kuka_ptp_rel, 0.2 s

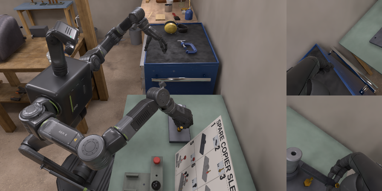R joints 100 18 -76 81 -118 76 -130, 627 2 926, -2 7 -100, 97 24 0, 12, tips 15 33 124, 24 61 125, 6 59 125, -10 42 56, -22 42 51. L joints 27 92 25 114 94 -93 24, 393 430 1058, 0 0 -100, -100 0 0, 96, tips 15 12 123, 21 -106 124, 4 -106 125, -13 -107 122, -28 -104 102. Torso joints 176. Base. Camera 681 -625 1617, -26 72 -64, 95 30 -6

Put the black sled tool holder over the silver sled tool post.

R: PTP_REL {A1 -0.06, A2 0.16, A3 -0.19, A4 1.24, A5 -0.90, A6 0.40, A7 2.11}
R: GRIP(0.3)
